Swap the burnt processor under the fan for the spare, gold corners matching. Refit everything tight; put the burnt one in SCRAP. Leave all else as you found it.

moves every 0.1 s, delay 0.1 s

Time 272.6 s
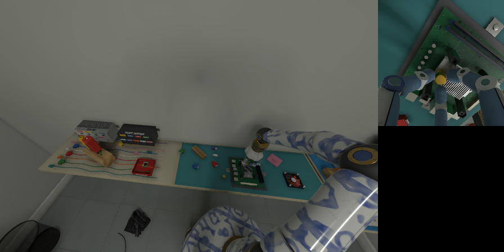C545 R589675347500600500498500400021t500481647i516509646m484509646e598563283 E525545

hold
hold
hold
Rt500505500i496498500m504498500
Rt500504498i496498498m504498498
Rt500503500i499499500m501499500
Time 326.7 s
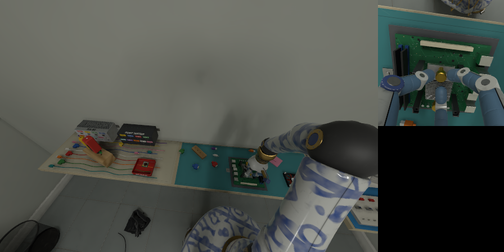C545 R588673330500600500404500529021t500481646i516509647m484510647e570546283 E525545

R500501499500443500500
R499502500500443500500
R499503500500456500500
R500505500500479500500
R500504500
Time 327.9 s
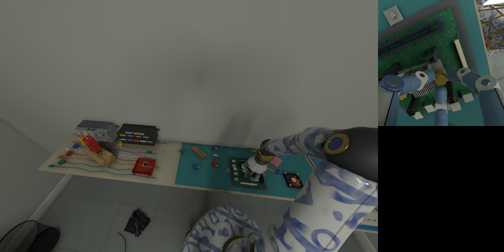C545 R588675331500600500414500449021t500482646i516509647m484509647e577548281 E525545

Rt500503499i496498498m504498498
Rt500506497i491495495m509495495
Rt500509495i487492492m513493492
R500499500500512500500t500509495
R500499500500533500500
R500500500500548500500
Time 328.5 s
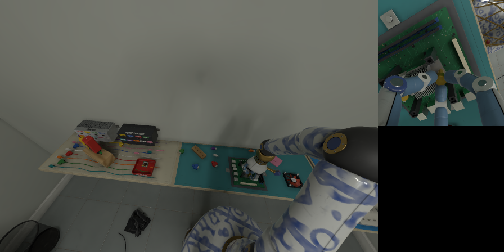C545 R588676331500600500405500470012t500485646i513506646m489507646e575548282 E525545

R500499500500552500500i488494493m510493494
R500499500500552500500
R501499500500553500500
R500499500500553500500
R500499499500552500500e484500507
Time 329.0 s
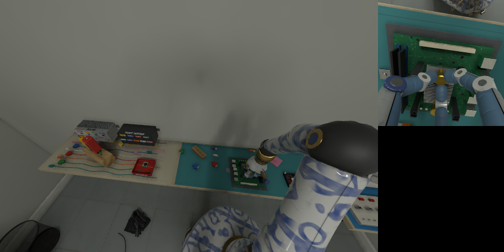C545 R588676331500600500423500564012t500485646i513506646m489507646e569547285 E525545

R500499499500552500500
R500500499500552500500i487498494m510491494
R500501499500553500500t500504498i492501497m505493496
R500501499500553500500t500502500i495502499m503495498
R500501499499552500500
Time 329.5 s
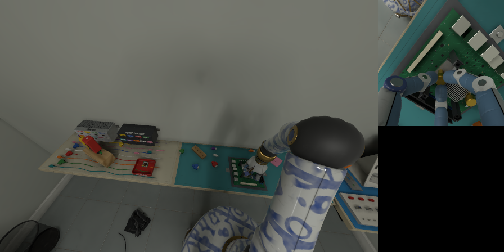C545 R588675330500600500502500600012t500486645i512506645m488507646e562547288 E525545

R501501499499552500500t500502499m504494497
R500501499500553500500t500503498i494499497m506493496
R500501499500553500500t500504498i492498497m507493496
R500501499500552500500i492498496m507493495e483504508
R499501499500552500500t500502499i495500498m503494497
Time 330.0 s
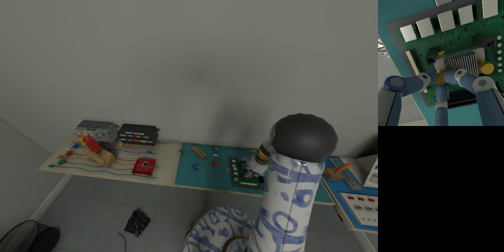C545 R588675330500600500585500553012t500486645i512506645m488507646e555549291 E525545

R499501499499541500500
R500501499499520500500i495501499
R500501499m503494498
Rt500503499
Ri494501498
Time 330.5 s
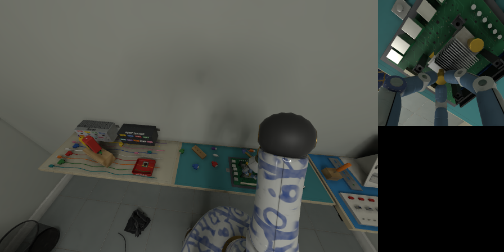C545 R588675330500600500600500508014t500485645i514506646m488508645e550550294 E525545

Rt500501499i497500499m501497499
R499501499t500499500i500499500m500500499
R499500499i501501500m499501500
Rt500498500i501501500m498501500
R500500499500487500500m499500500
R500498500500466500500t500499500
R501496500500452500500
R501496500500448500500
R500497501500447500500i501501500m498501500
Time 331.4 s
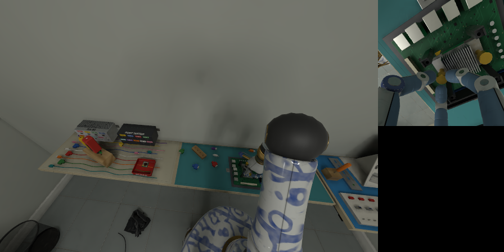C545 R588674330500600500587500549016t500483645i515508646m487508645e553549291 E525545

R500498501500447500500t500499501m498501501
R500499501500448500500t500498501m497501501
R500500500500448501500i501501501m498501501
R500500500500448501500i501501501
R500499500500448500500
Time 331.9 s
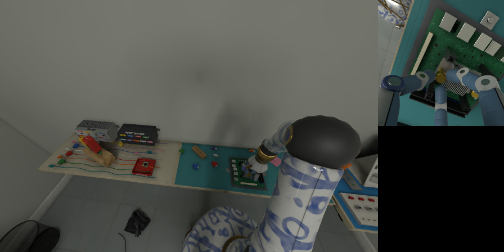C545 R588674330500600500496500600020t500482646i516509646m484509646e563547286 E525545

R500499500500448500500
R500500500500447500500e509500496
R500500500500447500500
R499500500500448500500
R500500500500448500500
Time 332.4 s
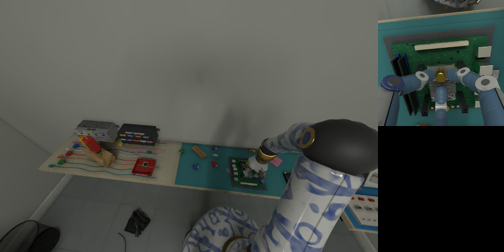C545 R588673331500600500414500551021t500482646i516509647m484509646e569546284 E525545

R500500500500448500500
R500500499500448500500
R500502499500447500500
R500504500500459500500
R500505500500481500500
